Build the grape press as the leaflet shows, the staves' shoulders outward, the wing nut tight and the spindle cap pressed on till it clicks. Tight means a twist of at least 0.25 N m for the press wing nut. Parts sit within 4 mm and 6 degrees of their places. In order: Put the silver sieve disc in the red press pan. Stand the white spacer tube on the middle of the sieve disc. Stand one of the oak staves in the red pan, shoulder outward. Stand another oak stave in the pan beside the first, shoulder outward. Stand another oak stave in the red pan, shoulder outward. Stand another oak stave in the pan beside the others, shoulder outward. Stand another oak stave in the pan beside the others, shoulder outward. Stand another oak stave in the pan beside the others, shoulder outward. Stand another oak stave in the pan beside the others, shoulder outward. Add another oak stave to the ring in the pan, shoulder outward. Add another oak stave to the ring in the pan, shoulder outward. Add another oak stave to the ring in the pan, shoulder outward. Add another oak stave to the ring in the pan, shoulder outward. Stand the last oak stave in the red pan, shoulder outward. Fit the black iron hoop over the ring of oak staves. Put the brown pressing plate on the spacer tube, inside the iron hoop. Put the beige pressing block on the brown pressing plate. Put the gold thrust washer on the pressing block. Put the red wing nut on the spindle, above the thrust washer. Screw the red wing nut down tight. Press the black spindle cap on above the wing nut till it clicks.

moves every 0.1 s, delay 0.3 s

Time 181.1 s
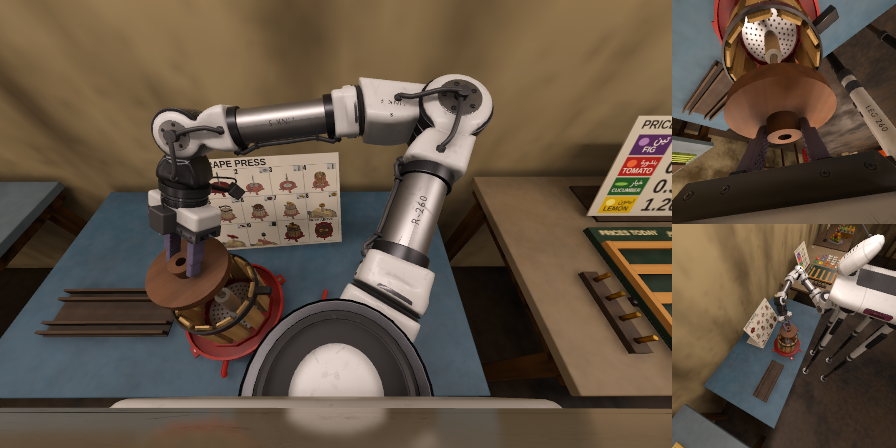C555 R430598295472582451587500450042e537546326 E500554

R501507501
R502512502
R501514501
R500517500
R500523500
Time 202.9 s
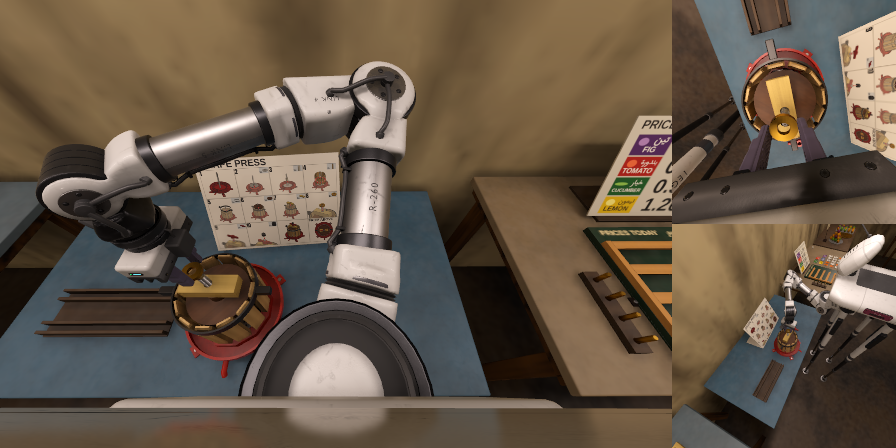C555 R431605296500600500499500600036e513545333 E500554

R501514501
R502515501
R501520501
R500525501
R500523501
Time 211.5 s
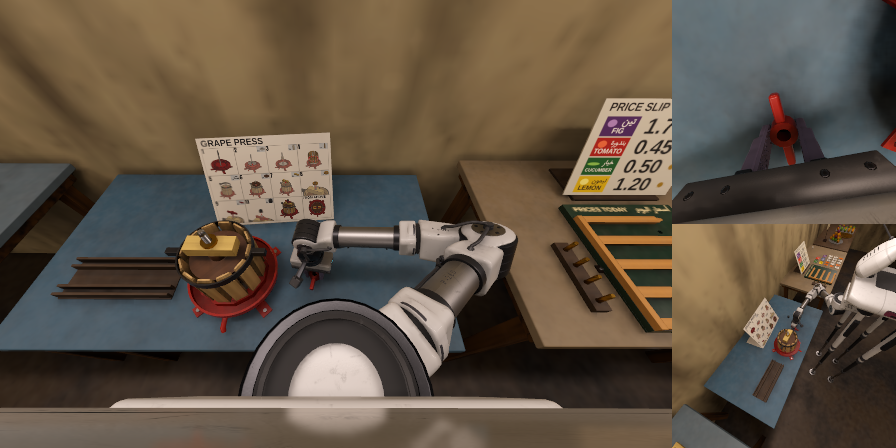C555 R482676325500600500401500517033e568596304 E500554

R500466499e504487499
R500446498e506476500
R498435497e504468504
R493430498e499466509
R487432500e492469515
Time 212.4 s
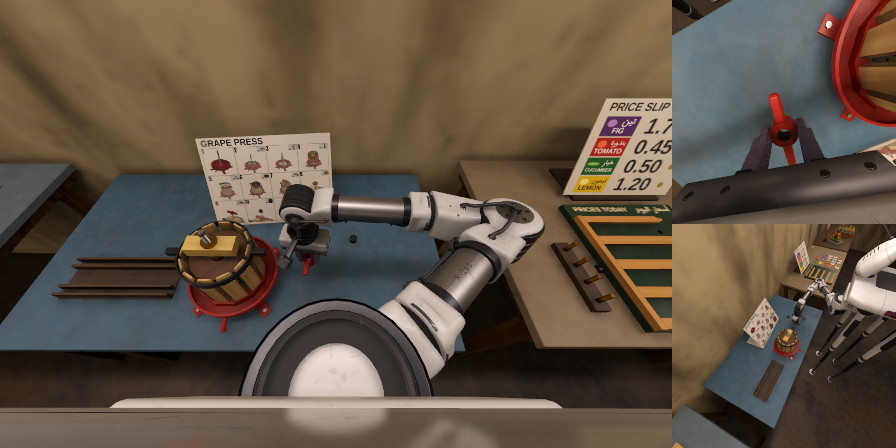C555 R479640324500600500401500517033e567579309 E500554

R450452498
R445457497
R440464496
R438470497
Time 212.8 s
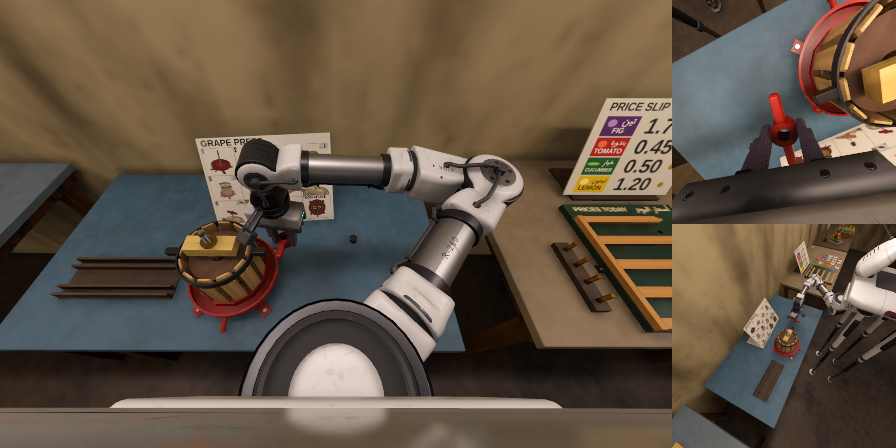C555 R464617324500600500401500517033e551566323 E500554

R439478498
R443485498
R457499498
R473511499
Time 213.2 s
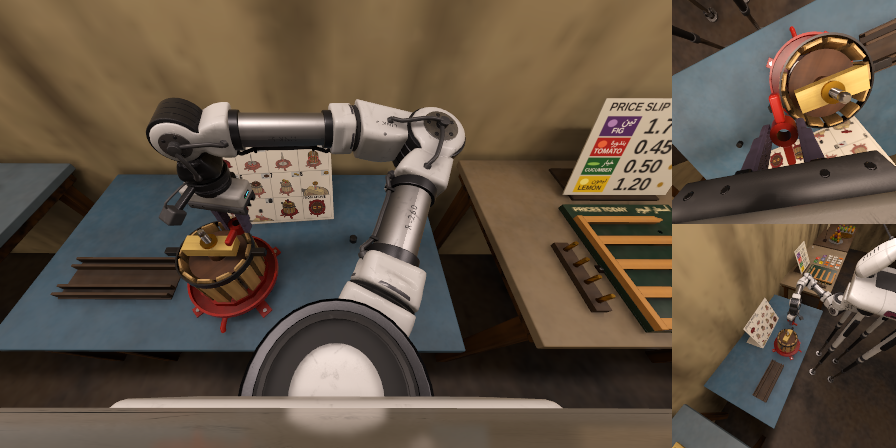C555 R440603322501600500401501517033e525555333 E500554

R488512500
hold
hold
hold
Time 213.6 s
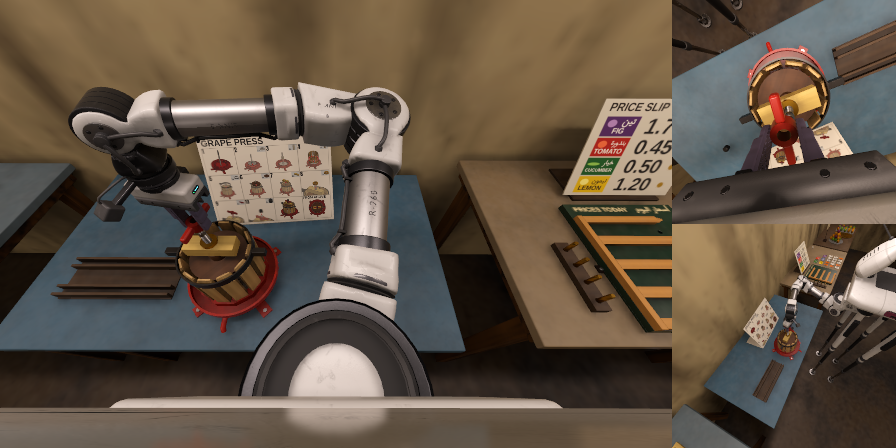C555 R425603322500600500401500517033e514554336 E500554

R500504501
R500509502501500500500
R500512502
R500512501
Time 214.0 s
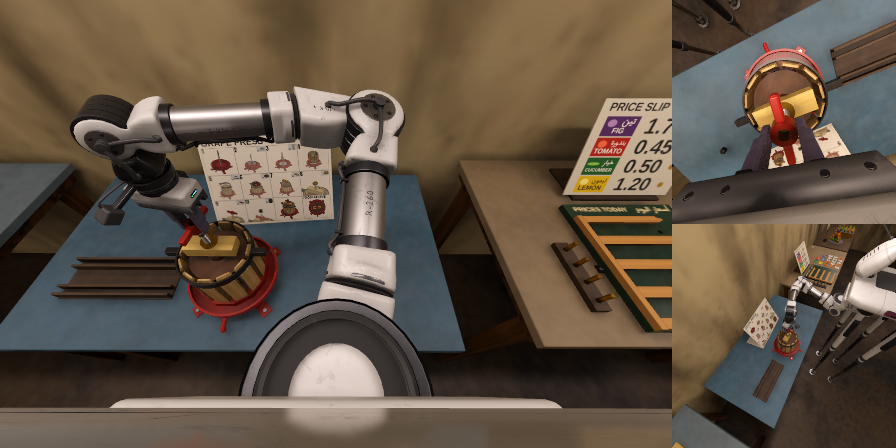C555 R424605322500600500401500517033e513555336 E500554

R500512500
R501514501
R500514501
R500513501501504500500
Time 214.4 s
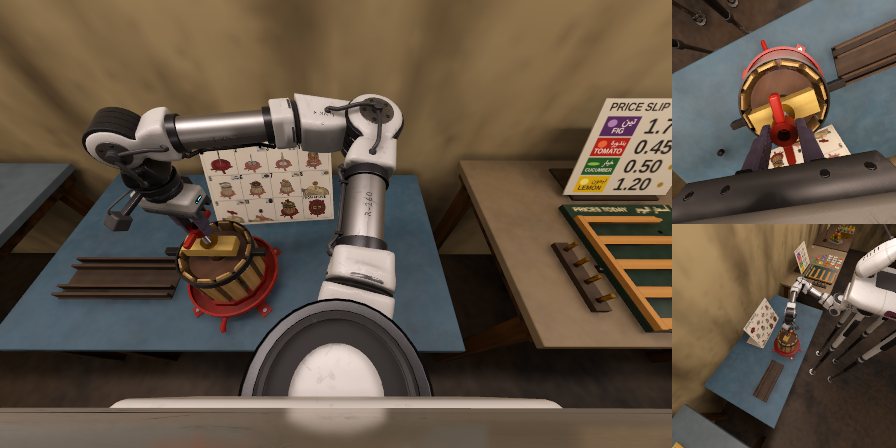C555 R424610322500600501401500517033e513557337 E500554

R500507501501522500500
R500502501500543500500
R501500501500555500500
R501500501500554500500e499491498
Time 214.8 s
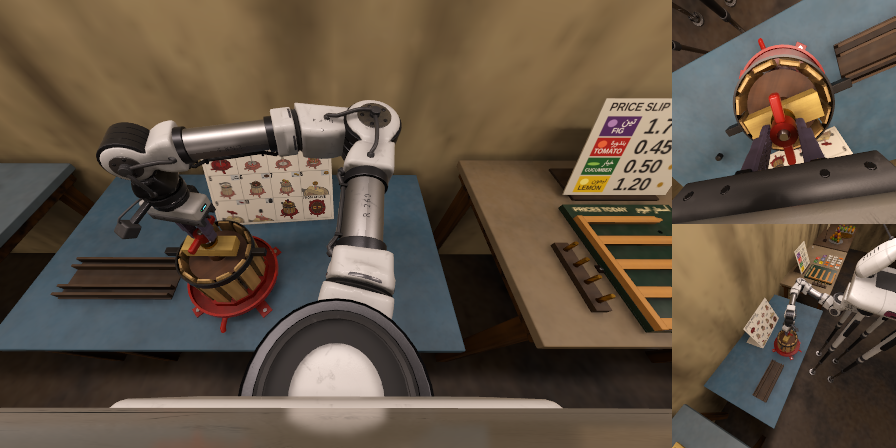C555 R423614322500600501404500527033e513559337 E500554

R501499501500536500500
R500499501500516500500
hold
hold
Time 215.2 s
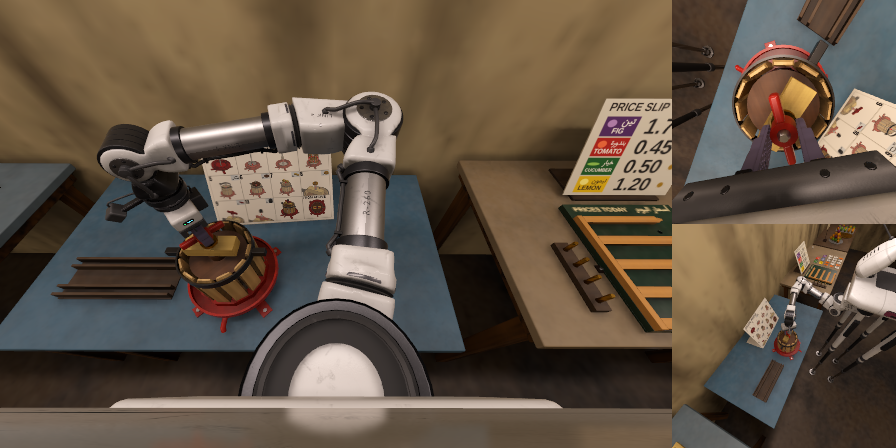C555 R424615322500600501441500581033e513556336 E500554

R501500501500500499540
R500500501500500499540
R500499501500500500540
R500499501500500500540
R500499501500500500540
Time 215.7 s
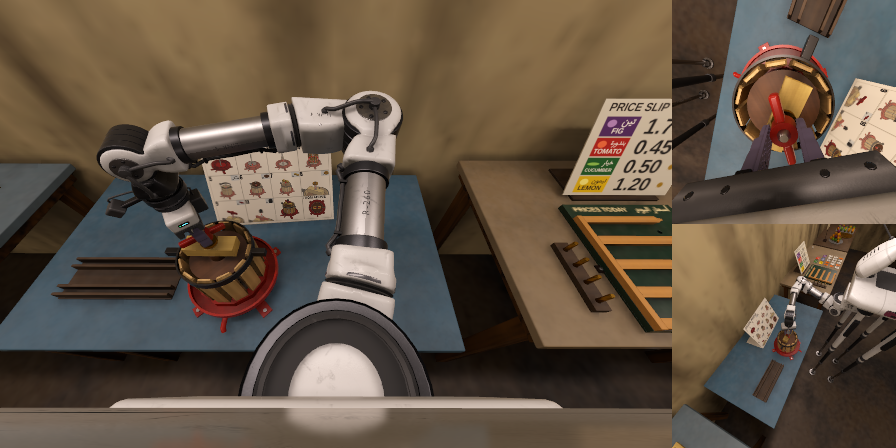C555 R423615322501600501444500583033e512555336 E500554

R500500499500500500540
R500500499500500500540
R500500500500500500537
hold
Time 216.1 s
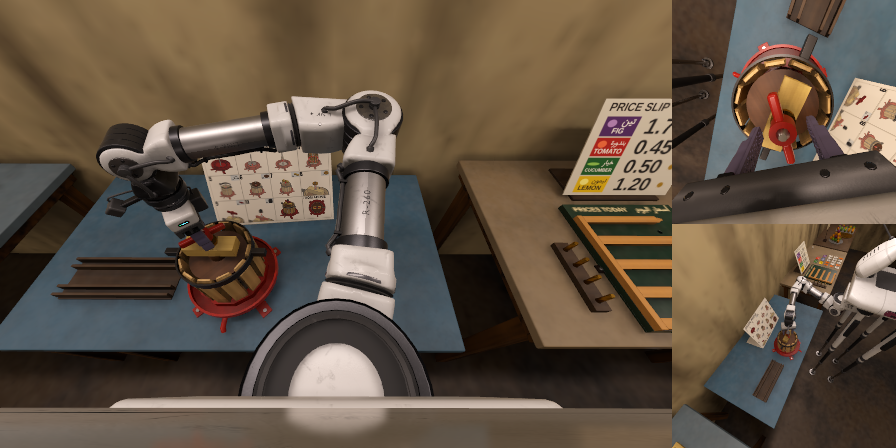C555 R423614322501600501444500583073e512555336 E500554

hold
hold
hold
R497500500
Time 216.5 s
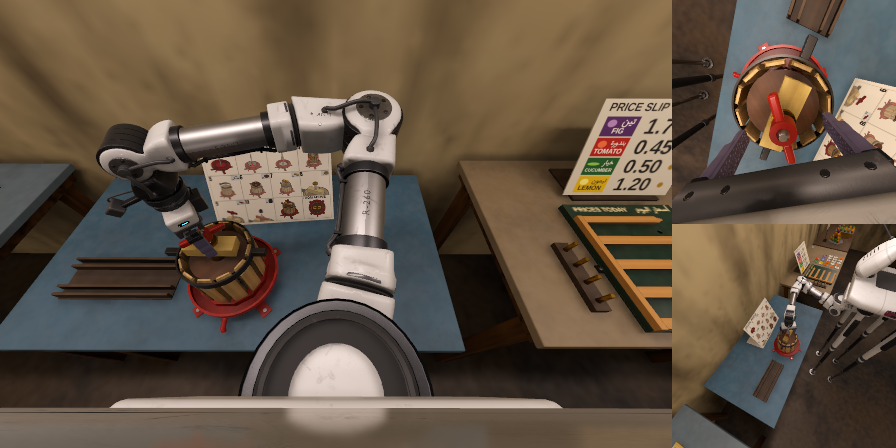C555 R423614322501600501444500583110e512555336 E500554

R478500502500498500500
R459500506500497500500
R453501515500496500500
R462501525500496500500
R478500535500496500500
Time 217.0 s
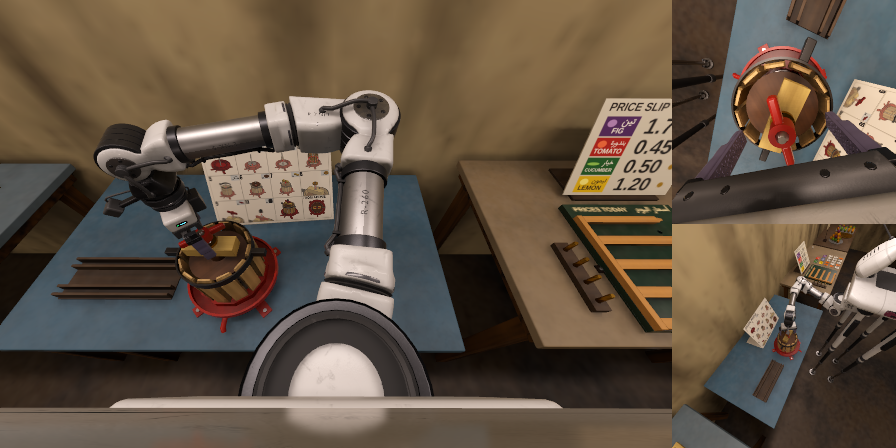C555 R418614323501600501442500582110e504555337 E500554

R492500542501496500500
R511500539501496500500
R526501530501496501500
R538500512500496501500
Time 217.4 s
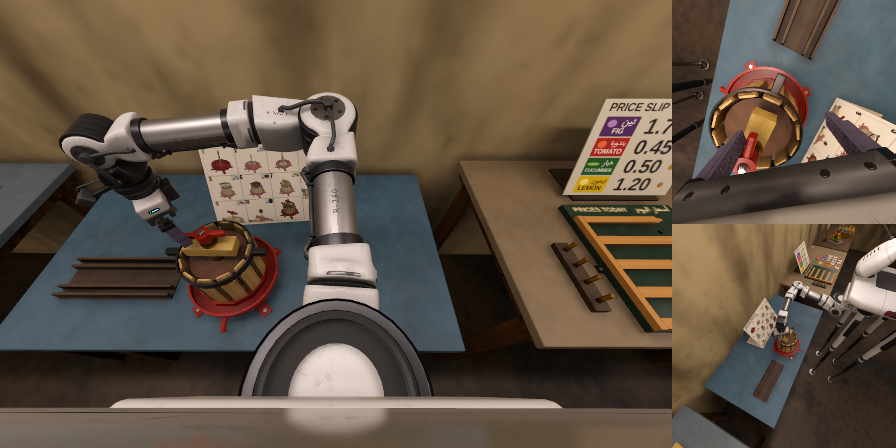C555 R405615333501600500438501578110e495557338 E500554

R542500495500496500500
R534499478500496499500
R521498466500496500500
R503499461500495500500
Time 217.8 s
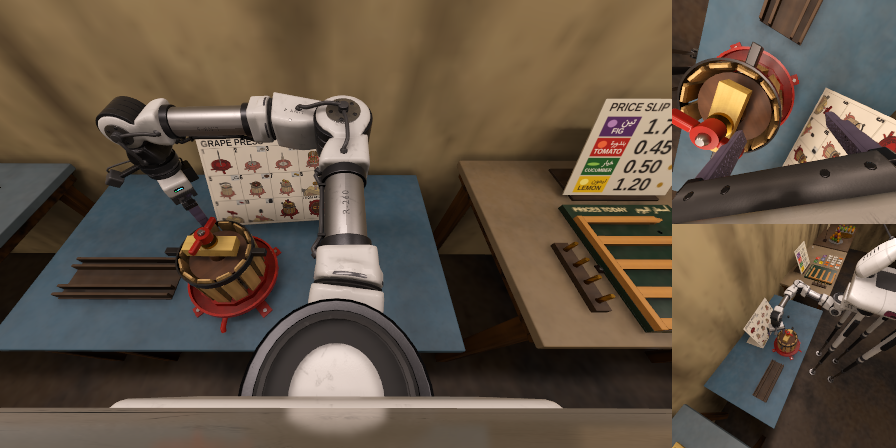C555 R416615342500600501434500575110e508558337 E500554

R489501462500495499500
R472502471500496499500
R461502482500496500500
R457502498499496500500
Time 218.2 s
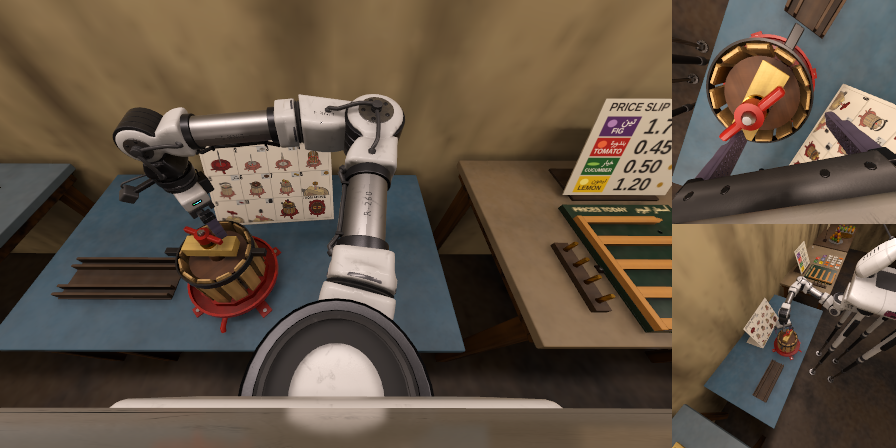C555 R422614330500600501429499571110e511556337 E500554

R461502513499496500500
R474502529500497500500
R488501538501496501500
R507500539500496501500
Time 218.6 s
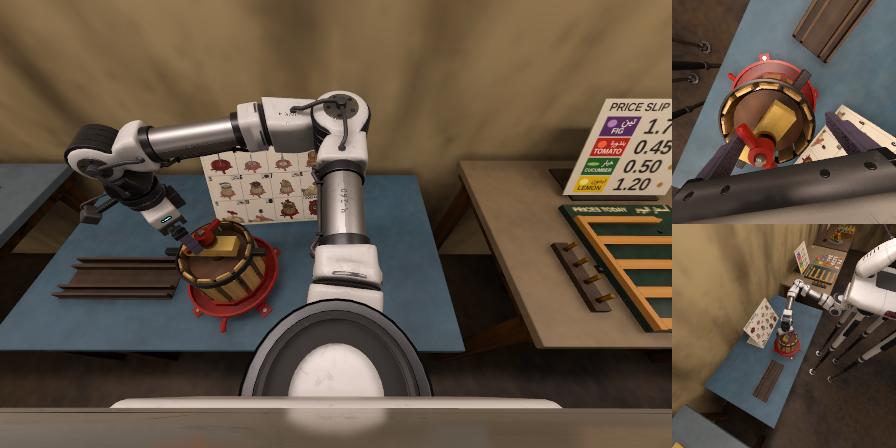C555 R408615324501600501425501566110e495557337 E500554

R522500534500496500500
R534499520500496500500
R539499503501496500500
R536498483500496500500
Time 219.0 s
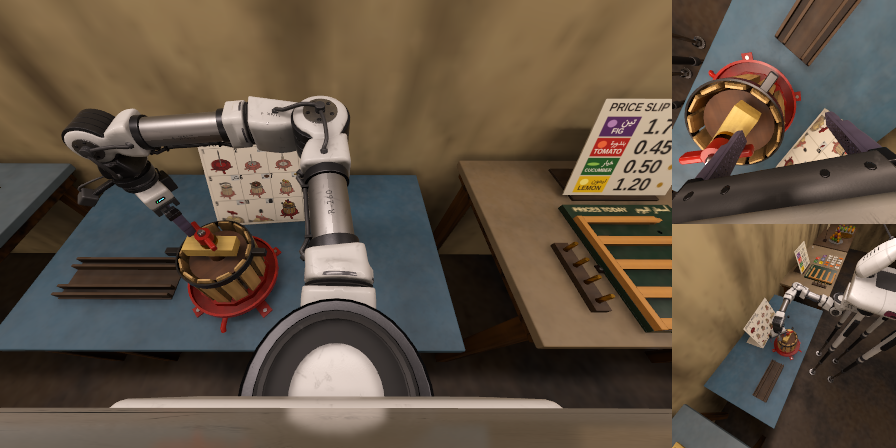C555 R405616338501600501422500562110e497558338 E500554

R528499469500496500500
R511500458500495500500
R495502455500495499500e489499501
R477502461499496499500e470501503
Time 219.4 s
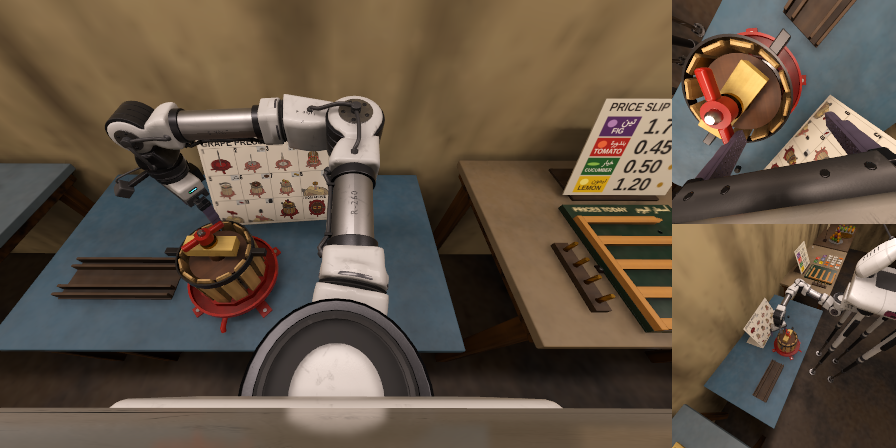C555 R419615337500600501419499558110e510557337 E500554

R465501474499496500500e461503503
R459500493500496500500
R459499510500496500500
R468500526500496500500
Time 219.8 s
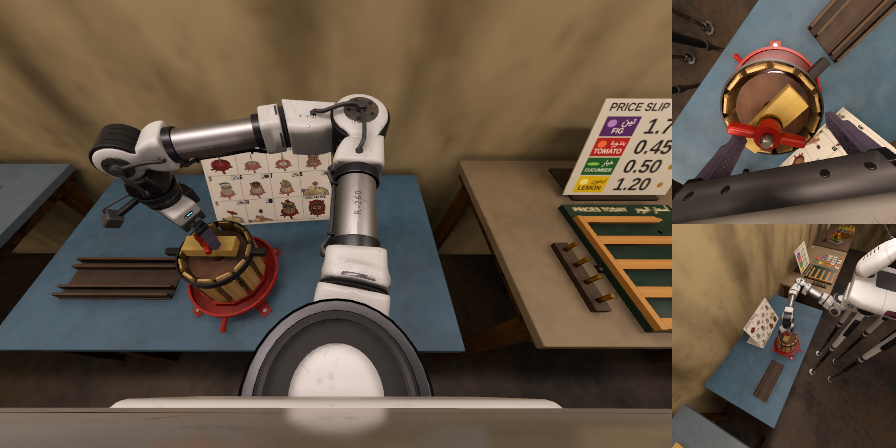C555 R415616322501600501415500553110e502557338 E500554

R481501536500496500500
R501501538500496501500
R517501533500496501500
R532501522501496501500
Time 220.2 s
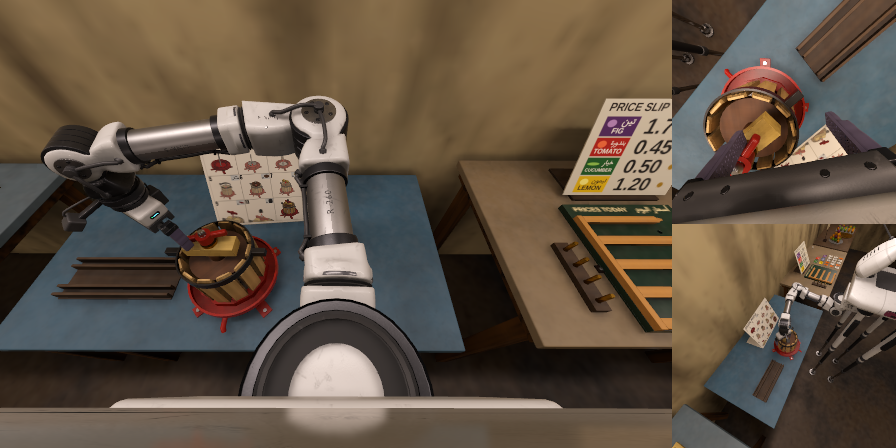C555 R401616327501600501412500548110e490559337 E500554

R539500507501496500500
R539500489500496500500
R532500475500496500500
R517501463500495499500
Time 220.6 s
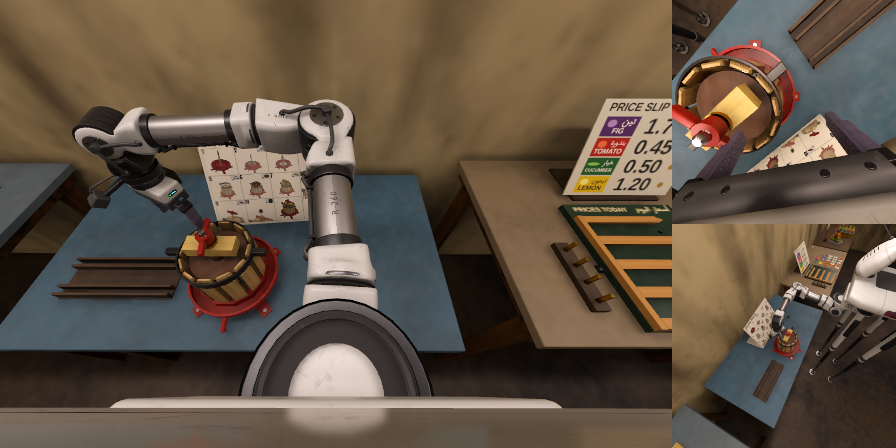C555 R409616338500600501410500543110e501559338 E500554

R501501458500496499500
R482501461499496499500
R469500470499496500500
R460500486500496500500
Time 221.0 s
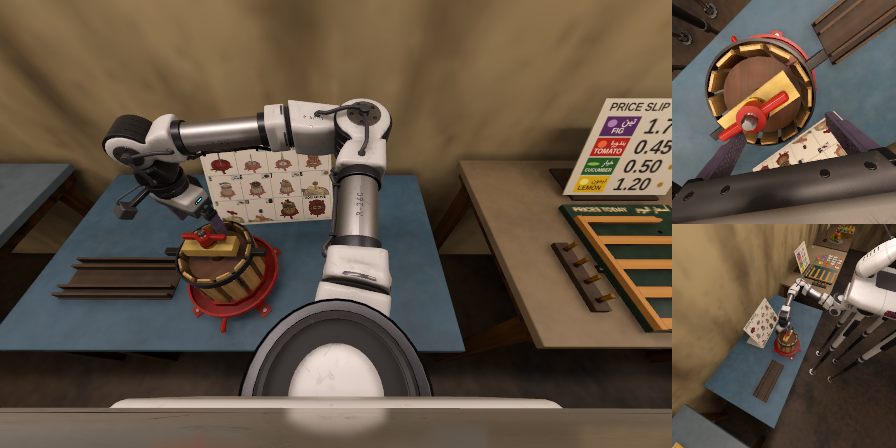C555 R419616327500600502407499537110e508558337 E500554

R458500503500496500500
R466500521500496500500
R479501533500496500500
R497501539500496501500
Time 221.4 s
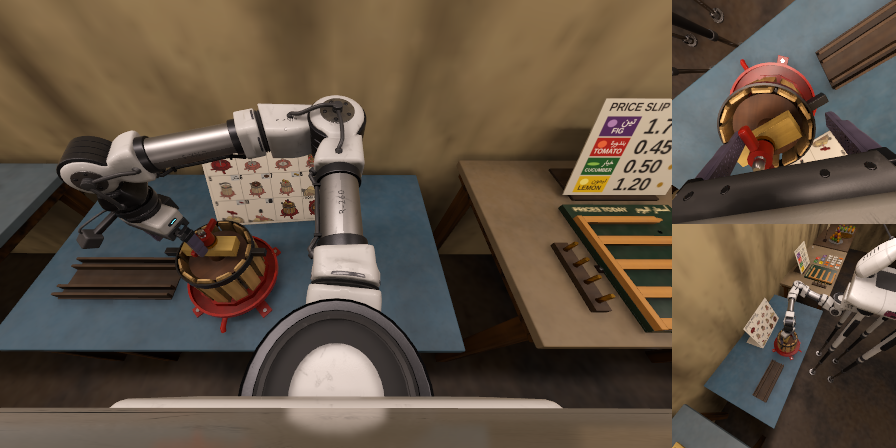C555 R409616318500600501406500533110e497558338 E500554

R512502537500496501500
R528503527500496501500
R539503513501496500500
R541502494501496500500
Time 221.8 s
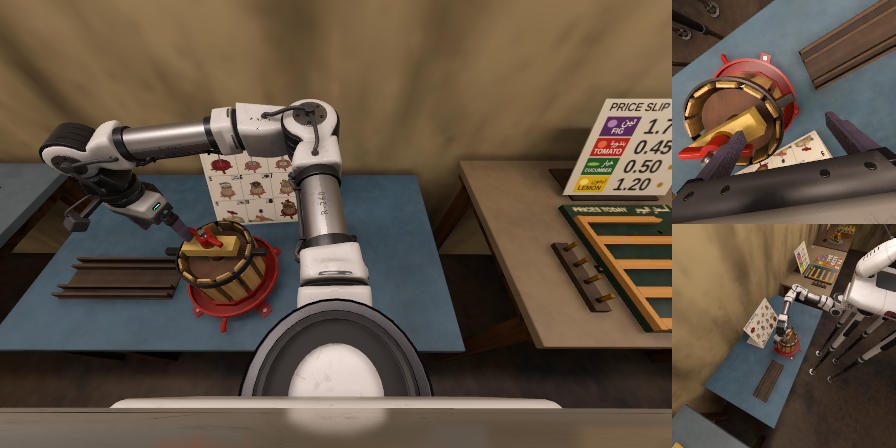C555 R400617330500600501404500527110e492560338 E500554

R536500477500495500500
R522500464500495500500
R511500461500496499500
R512500475
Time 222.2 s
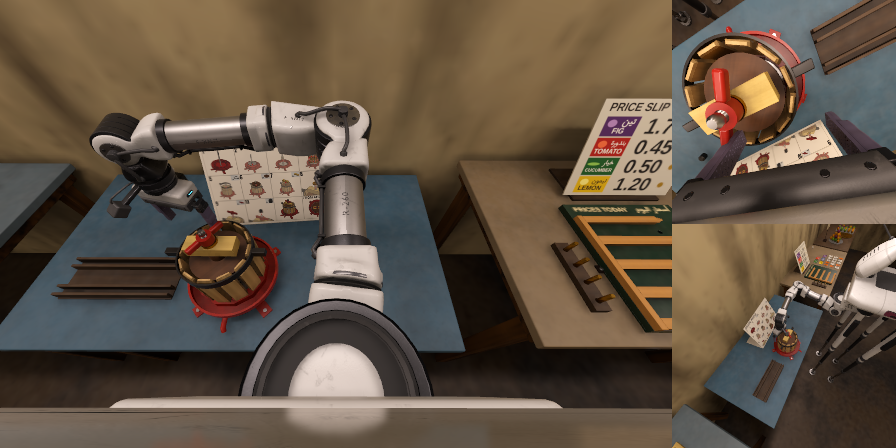C555 R414618333500600502402499522110e507560338 E500554

R519500494499499499460
R517500504499500500460
R507500503499500500460
R500500500
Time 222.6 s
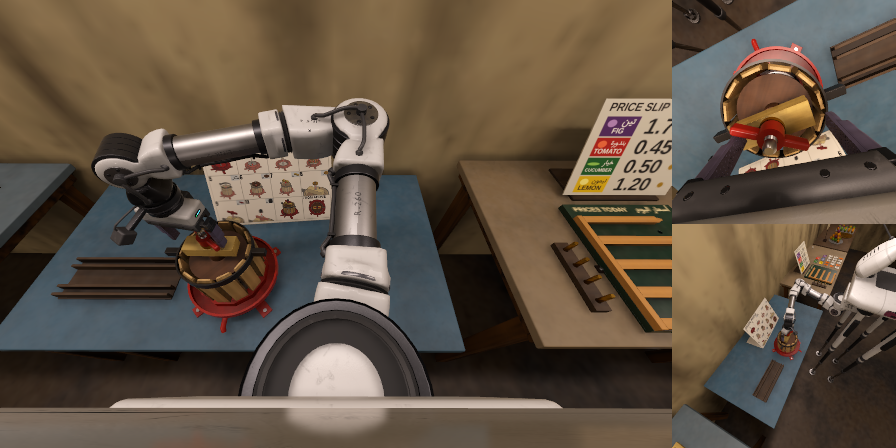C555 R421618321500600502401500517110e512559337 E500554

R499500500500500500470
hold
hold
hold
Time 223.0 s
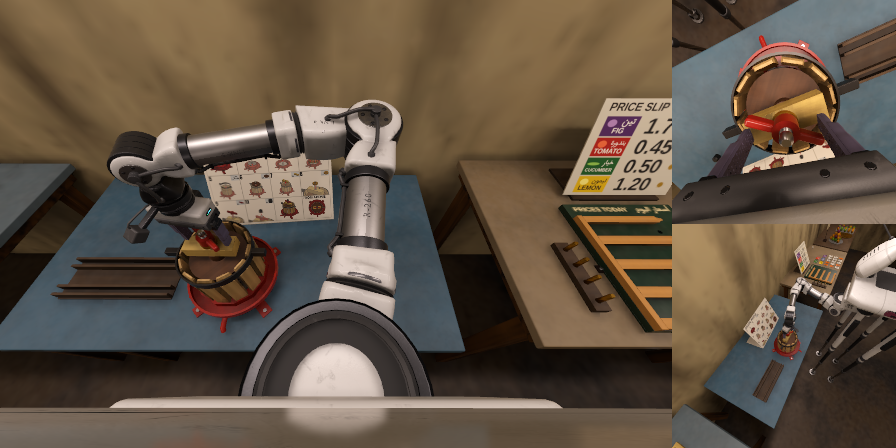C555 R424618322500600501401500517074e513559337 E500554

hold
hold
R500500500500504500500
R500500500500520500500e499499500
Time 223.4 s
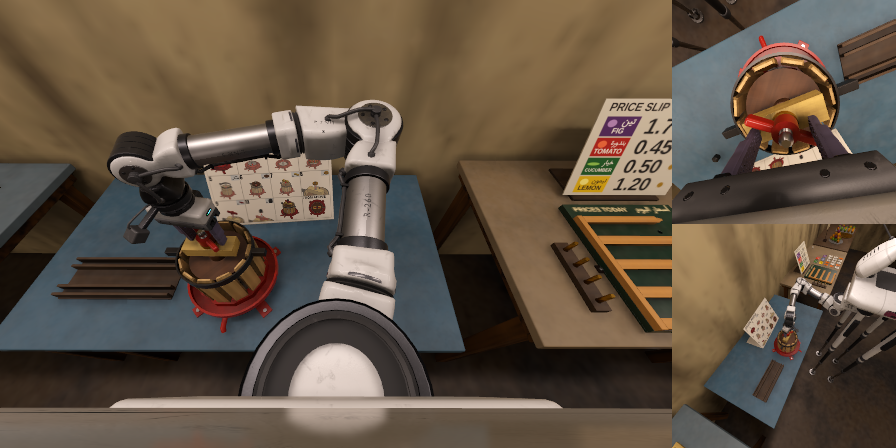C555 R424618322500600501401500517066e513559337 E500554

R500499500500539500500
R500499500500550500500
R499500500500553500500
R499500499500553500500
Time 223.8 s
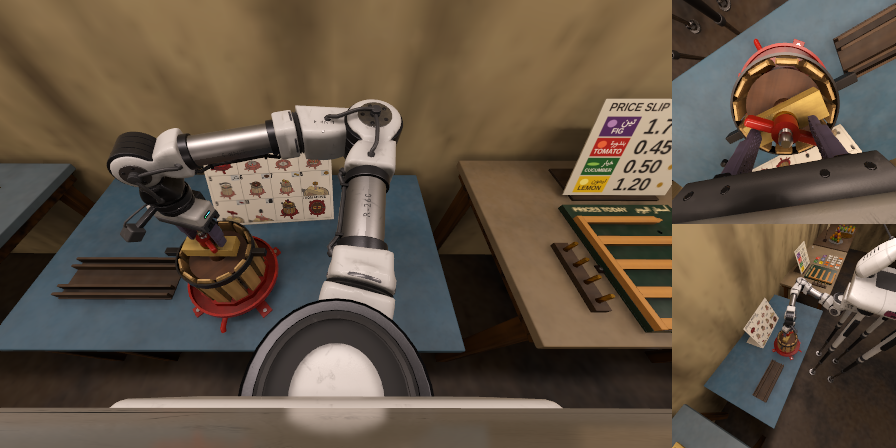C555 R424618322500600501409500542066e513558337 E500554

R500500500500553500500
R500499500500552500500
R500499500500549500500
R500500500500532500500
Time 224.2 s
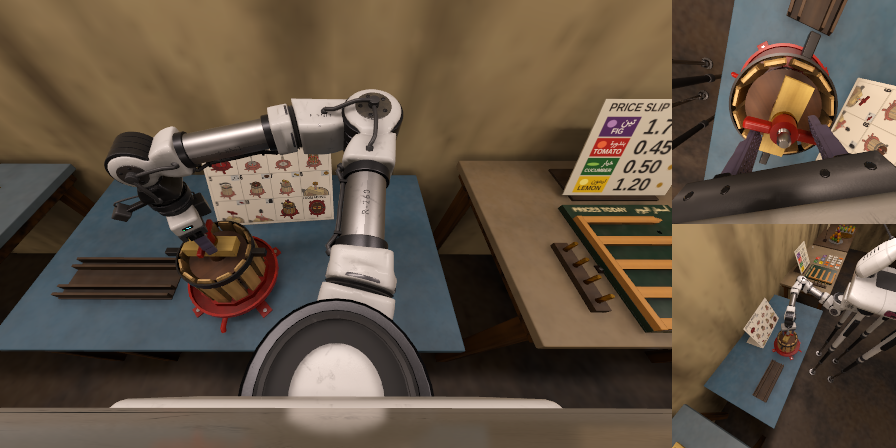C555 R424618322501600501460500592066e512554336 E500554

R501500500500514500500
hold
hold
R500490499500494499500
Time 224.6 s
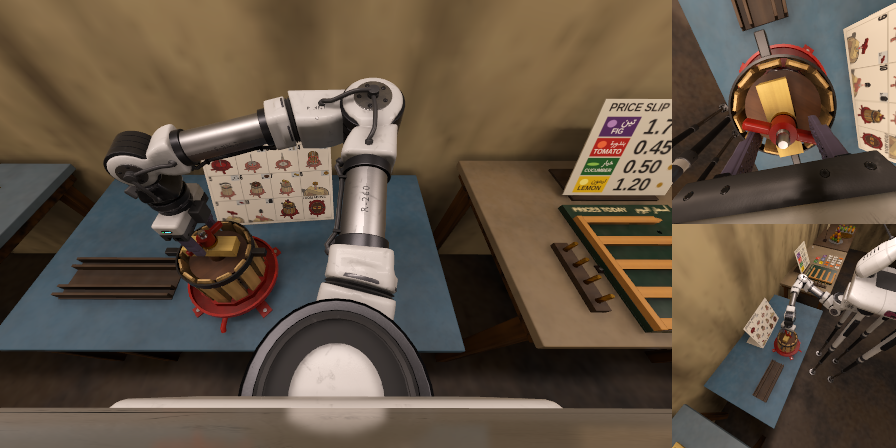C555 R424617322501600500505500600066e512550335 E500554

R501481499500488499500
R508475502500489500500
R519479507500493500484
R536495515500495500500
R549513521500493500500
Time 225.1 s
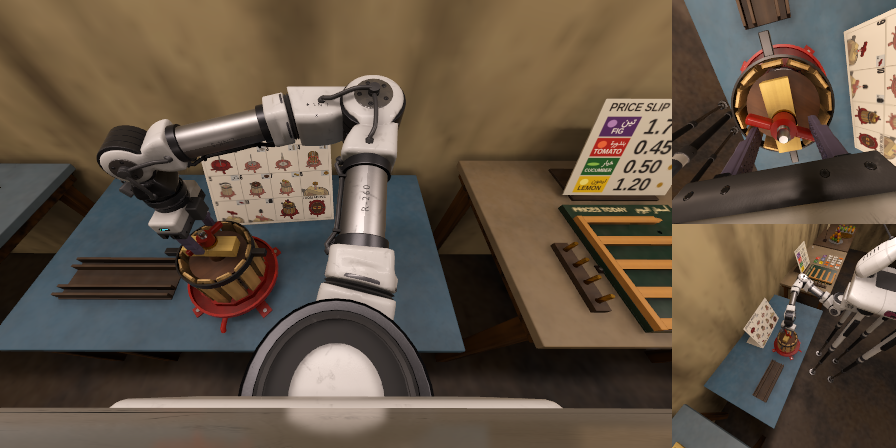C555 R424613322501600500495500600066e513548334 E500554

R558527524499492500500
R560532524499491500500
R558537523500491500500
R555540521501490500500
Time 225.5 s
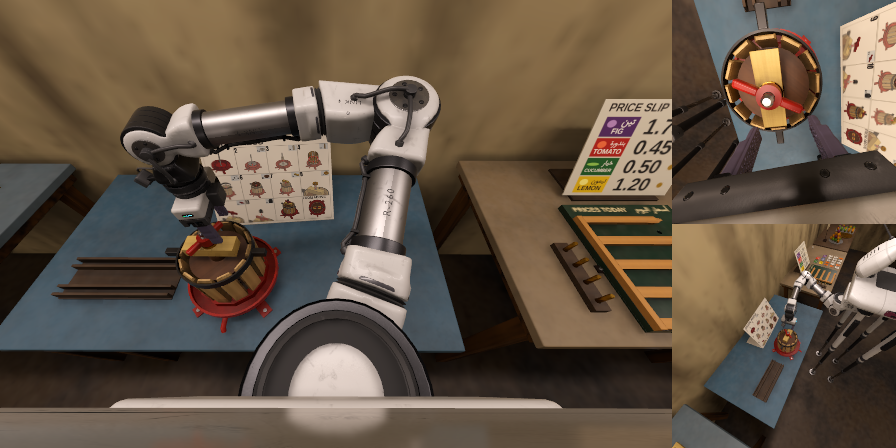C555 R439613328501600501486500599062e532552330 E500554

R555541521500490500500e546528474
R557539523500490500500
R560538525500490500500
R561537524500490500500
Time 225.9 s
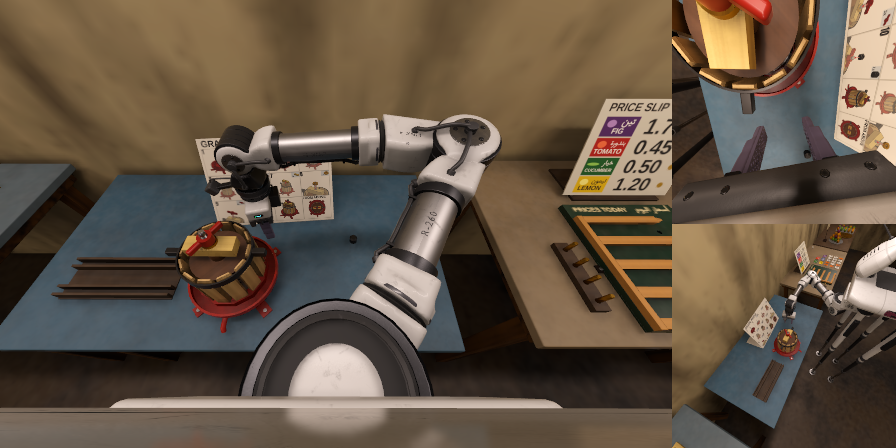C555 R462628337500600500473500596050e553562320 E500554

R559537524500491500500
R556537524500491500500
R557537523500492500500
R557537521500493500500
